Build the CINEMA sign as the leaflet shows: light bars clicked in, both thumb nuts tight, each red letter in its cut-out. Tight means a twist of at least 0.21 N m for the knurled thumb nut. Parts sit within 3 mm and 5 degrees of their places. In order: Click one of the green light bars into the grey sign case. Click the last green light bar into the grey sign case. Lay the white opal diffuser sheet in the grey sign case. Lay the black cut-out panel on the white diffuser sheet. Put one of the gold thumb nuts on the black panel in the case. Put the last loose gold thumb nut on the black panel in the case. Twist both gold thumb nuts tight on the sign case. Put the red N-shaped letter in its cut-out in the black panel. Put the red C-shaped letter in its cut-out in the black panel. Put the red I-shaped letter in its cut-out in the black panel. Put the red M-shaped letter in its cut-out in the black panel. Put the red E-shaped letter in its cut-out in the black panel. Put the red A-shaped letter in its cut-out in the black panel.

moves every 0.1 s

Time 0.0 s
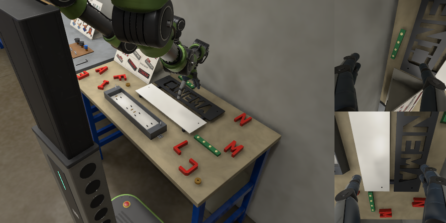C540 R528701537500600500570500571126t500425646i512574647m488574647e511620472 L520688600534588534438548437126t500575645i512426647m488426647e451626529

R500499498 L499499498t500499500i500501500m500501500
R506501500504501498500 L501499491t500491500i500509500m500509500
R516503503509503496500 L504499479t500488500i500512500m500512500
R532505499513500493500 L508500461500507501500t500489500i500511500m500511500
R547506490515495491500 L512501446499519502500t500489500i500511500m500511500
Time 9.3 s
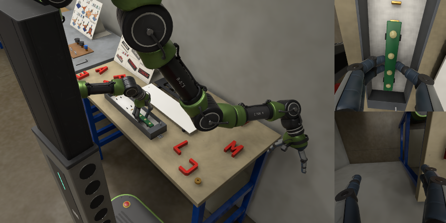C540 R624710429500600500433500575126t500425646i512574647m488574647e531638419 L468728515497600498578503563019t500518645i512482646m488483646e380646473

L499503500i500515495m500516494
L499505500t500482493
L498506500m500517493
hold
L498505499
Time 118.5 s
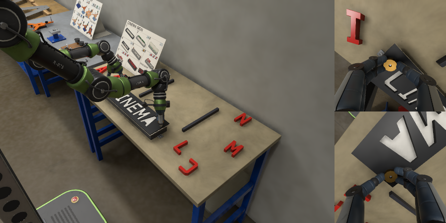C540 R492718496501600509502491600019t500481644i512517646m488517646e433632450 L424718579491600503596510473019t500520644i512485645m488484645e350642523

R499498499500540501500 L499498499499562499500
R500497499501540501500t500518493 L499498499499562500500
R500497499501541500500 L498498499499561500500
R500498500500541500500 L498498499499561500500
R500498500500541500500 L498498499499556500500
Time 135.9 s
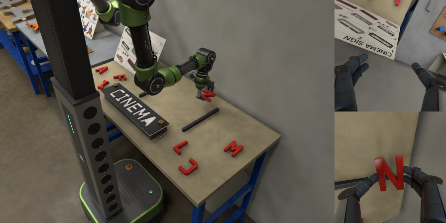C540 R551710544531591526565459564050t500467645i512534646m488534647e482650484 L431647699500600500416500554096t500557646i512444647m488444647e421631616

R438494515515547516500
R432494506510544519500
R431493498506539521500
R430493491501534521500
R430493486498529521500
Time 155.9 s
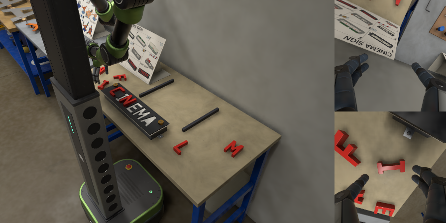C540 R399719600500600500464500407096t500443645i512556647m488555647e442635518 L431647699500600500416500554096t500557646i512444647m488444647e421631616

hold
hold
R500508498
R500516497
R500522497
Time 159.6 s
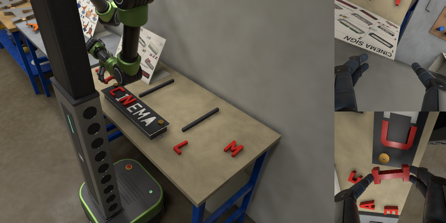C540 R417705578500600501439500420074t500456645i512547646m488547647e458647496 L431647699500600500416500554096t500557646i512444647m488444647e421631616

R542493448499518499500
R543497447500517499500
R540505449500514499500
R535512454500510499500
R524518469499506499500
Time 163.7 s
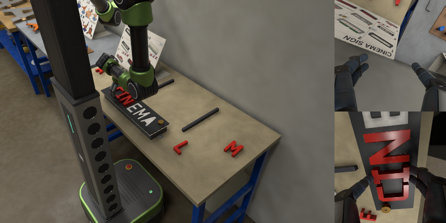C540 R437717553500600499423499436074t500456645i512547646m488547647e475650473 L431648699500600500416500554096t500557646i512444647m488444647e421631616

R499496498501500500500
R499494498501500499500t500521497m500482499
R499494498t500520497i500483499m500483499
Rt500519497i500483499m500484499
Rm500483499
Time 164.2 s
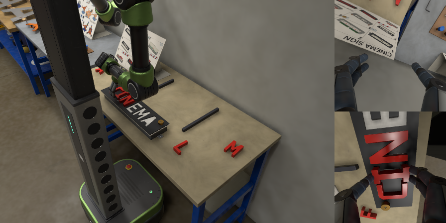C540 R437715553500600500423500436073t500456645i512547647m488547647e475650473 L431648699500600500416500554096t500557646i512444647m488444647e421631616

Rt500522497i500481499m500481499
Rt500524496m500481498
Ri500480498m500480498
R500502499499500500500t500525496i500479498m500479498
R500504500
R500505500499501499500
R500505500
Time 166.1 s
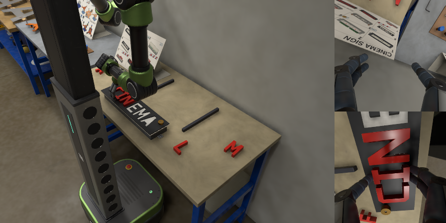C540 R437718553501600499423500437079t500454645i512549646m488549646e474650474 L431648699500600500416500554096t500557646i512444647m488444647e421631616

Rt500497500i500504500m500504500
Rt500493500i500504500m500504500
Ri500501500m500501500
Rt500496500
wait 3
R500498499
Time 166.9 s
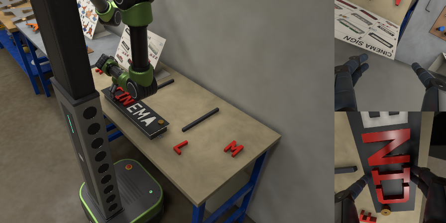C540 R437718553501600499423500437088t500447645i512552646m488552646e474650474 L431647699500600500416500554096t500557646i512444647m488444647e421631616

R500490499
R503482498500501500500
R513475491500507500500
R526472484500516501500
R540475476501531501500
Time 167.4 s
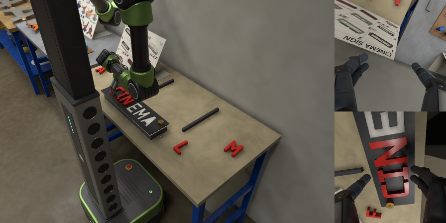C540 R441710551500600499418500443088t500447645i512552646m488552646e477650471 L431648699500600500416500554096t500557646i512444647m488444647e421631616

R551481471502543502500
R557488473504550503500
R559492477506552504500
R560495482508552504500
R560498485509552505500
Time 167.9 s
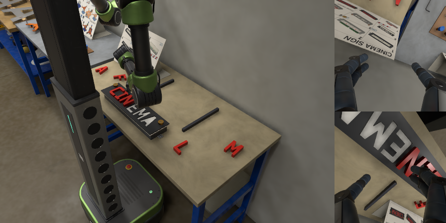C540 R466704541496600508401495513088t500447645i512552646m488552646e480648457 L431647699500600500416500554096t500557646i512444647m488444647e421631616

R563499486509552505500
R565500486509553504500
R567501483508552503500
R567502479508551502500
R567501475508550501500
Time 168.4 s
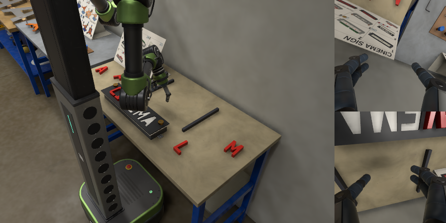C540 R495704534501597523441482579088t500447645i512552646m488552646e468647450 L431647699500600500416500554096t500557646i512444647m488444647e421631616

R567501473507549501500
R566502471507547500500
R564504470507547500500
R562504467507546499500
R561503466508546499500
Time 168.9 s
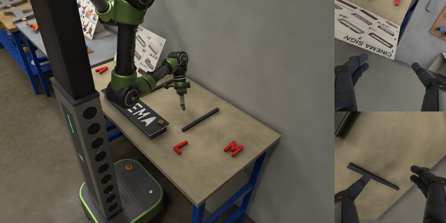C540 R524705522518594528509470595088t500447645i512552646m488552646e457648459 L431647699500600500416500554096t500557646i512444647m488444647e421631616

R561503464508546499500
R561504463509547499500
R560504461509549499500
R558503460510550499500
R555503459511551500500
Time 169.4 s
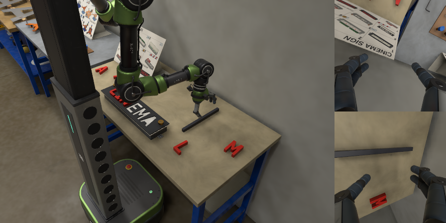C540 R552707506537591520569458559088t500447645i512552646m488552646e463650472 L431647699500600500416500554096t500557646i512444647m488444647e421631616

R552504458512551501500
R547504458512551503500
R542504458512551505500
R537505458512551508500
R533506457512550511500
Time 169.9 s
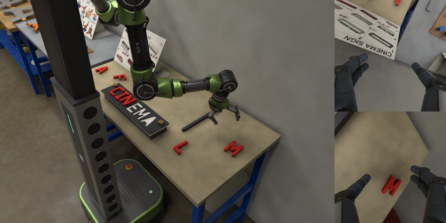C540 R573709487542591504590460483088t500447645i512552646m488552646e479650477 L431647699500600500416500554096t500557646i512444647m488444647e421631616

R530507456511549514500
R528509455510547516500
R522515456507535521500
R515520459506521524500
R505521473504509520500
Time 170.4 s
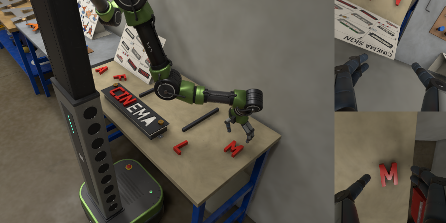C540 R584715467514599498568489428088t500447645i512552646m488552646e504645471 L431647699500600500416500554096t500557646i512444647m488444647e421631616

R497518487502502512500
R494512497
R495505500
hold
hold
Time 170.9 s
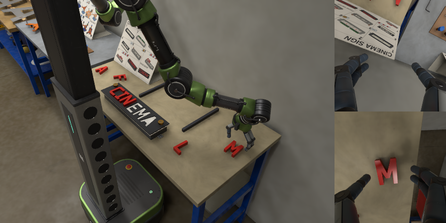C540 R583720464503600500568498426088t500447645i512552646m488552646e511642468 L431647699500600500416500554096t500557646i512444647m488444647e421631616

hold
hold
hold
hold
R499500500
hold
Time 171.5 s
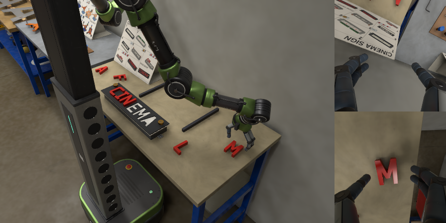C540 R583721464503600500568497427088t500447645i512552646m488552646e511642468 L431647699500600500416500554096t500557646i512444647m488444647e421631616

hold
hold
R496506500500500501500t500506500i500495500m500495500
R492513501501499502500m500494500
R492518501501499503500i500494500m500494500
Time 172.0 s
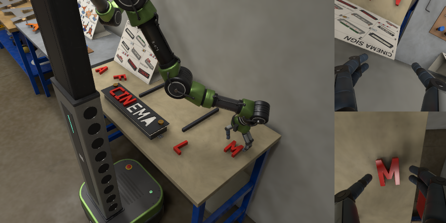C540 R581724465502600500568499427079t500452645i512548646m488548646e511642468 L431647699500600500416500554096t500557646i512444647m488444647e421631616

R494519500t500504500i500498500m500497500
R497517500500499501500t500508500i500495500m500495500
R497513500t500501500i500498500m500499500
R499507500
hold
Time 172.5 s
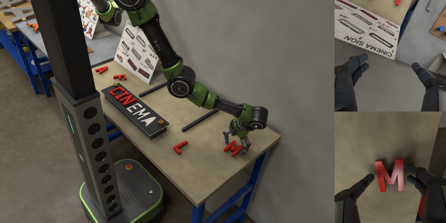C540 R580730465500600500569500428073t500455645i512545646m488545646e514640468 L431647699500600500416500554096t500557646i512444647m488444647e421631616

R499500499
hold
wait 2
Rt500505500i500495500m500495500
Rt500513500i500488500m500487500
Ri500488500
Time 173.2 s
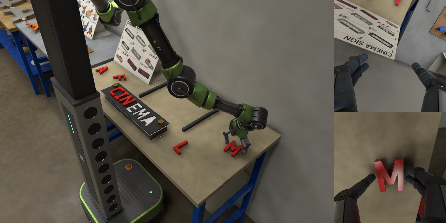C540 R580730465500600500569500428060t500461645i512538646m488538646e514640468 L431647699500600500416500554096t500557646i512444647m488444647e421631616

Rt500511500i500489500m500489500
Ri500496500m500496500
Rt500515497i500489498m500490498
Rt500524493i500482496m500482496
Rt500524493
R500498500t500526492i500479495m500479495
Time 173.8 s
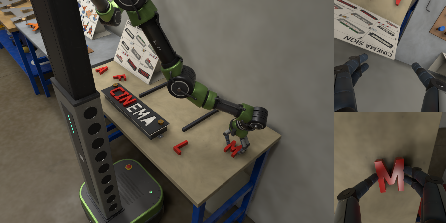C540 R580730465500600500569500428052t500466645i512535647m488535646e514640468 L431647699500600500416500554096t500557646i512444647m488444647e421631616

R500490499t500525493
R500481502500501499500
R496475516499503496500
R489474533499504493500
R477476548500504494500
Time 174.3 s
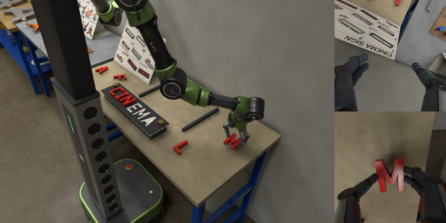C540 R579721472506600499566495425052t500466645i512535647m488535646e506644471 L432647698500600500416500554096t500557646i512444647m488444647e421631616

R467480556501503496500
R460484559502501499500
R456486557
R451487552502499502500
R445487546502499504500
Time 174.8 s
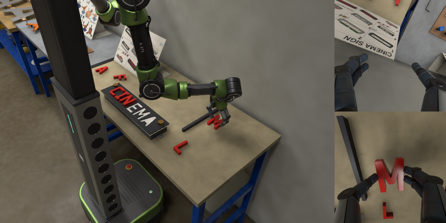C540 R560714498507600500566496425052t500466645i512535647m488535646e484650477 L431647699500600500416500554096t500557646i512444647m488444647e421631616

R441487542502499504500
R438487539501499504500
R436489536501499504500
R435491532501499503500
R434493528501499503500
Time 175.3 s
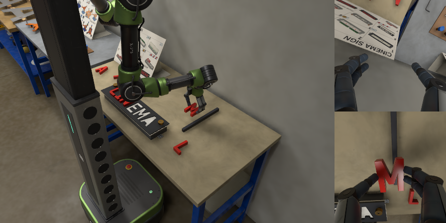C540 R532709515502600501567499426052t500466645i512535647m488535646e463650473 L431647699500600500416500554096t500557646i512444647m488444647e421631616

R433493525
R430493521
R427493516501501501500
R426494510
R426494504
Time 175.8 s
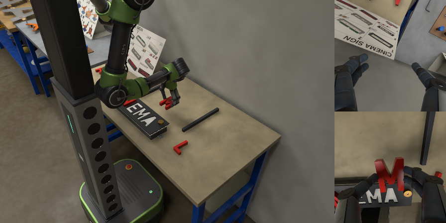C540 R500706523501600501566500425052t500466645i512535647m488535646e447644456 L431647699500600500416500554096t500557646i512444647m488444647e421631616

R427495495501501501500
R429497489501502501500
R436503484
R444510484501502500500
R461518487
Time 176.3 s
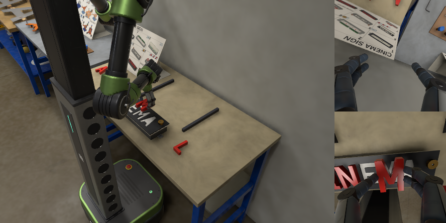C540 R470707519501600500565500424052t500466645i512535647m488535646e454634426 L431647699500600500416500554096t500557646i512444647m488444647e421631616

R478523492
R492520497
R497511499
hold
hold
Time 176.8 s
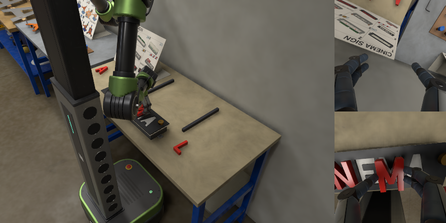C540 R467713518501600501564500423052t500466645i512535647m488535646e462633422 L431648699500600500416500554096t500557646i512444647m488444647e421631616

hold
hold
hold
R500500499
R500503499499500500500
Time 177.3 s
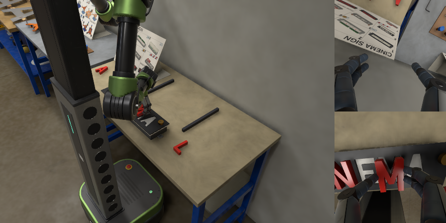C540 R467713518500600501564501423052t500466645i512535647m488535646e462633422 L431647699500600500416500554096t500557646i512444647m488444647e421631616

R500505499
R500506499498501500500
R500506499
R499506499
R499507499
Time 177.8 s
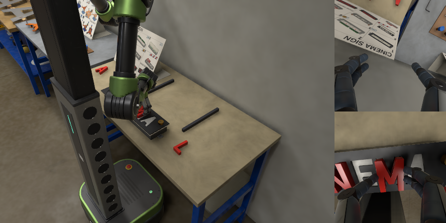C540 R467716517500600499564499423052t500466645i512535647m488535646e463634423 L431647699500600500416500554096t500557646i512444647m488444647e421631616

R499507499
R500507500
R500505499
R500503499t500521495i500481496m500481496
hold
Rt500519495i500482496
Rt500519496i500483497m500483497
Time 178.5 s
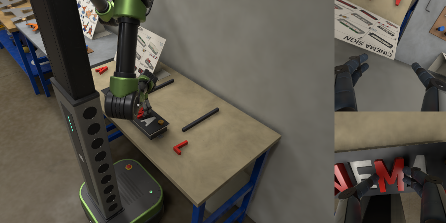C540 R467718518500600499564499423050t500467645i512534646m488534646e463634424 L431647699500600500416500554096t500557646i512444647m488444647e421631616

R500500499t500518496
hold
hold
Rt500520495
hold
R500500499
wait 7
R499500498t500516497i500487498m500487498 L492501491500497500500
R499501498t500505499i500495499m500495499 L482505482500494500500
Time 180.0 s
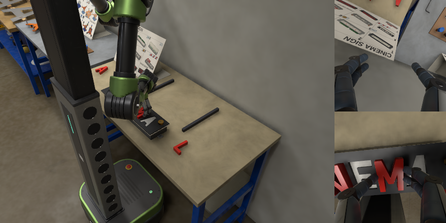C540 R467718518500600499564499423053t500465645i512535647m488535647e463634424 L430648697500600500415500552096t500557646i512444647m488444647e421631616

Rt500499500i500501500m500501500 L469514471501488500500
R499499498t500498500i500502500m500502500 L459523465503483500500
R499491498t500497500i500503500m500503500 L453531462504478501500
R502481499t500496500i500504500m500504500 L450535463505476501500
R513472505t500496500 L450538464504475501500
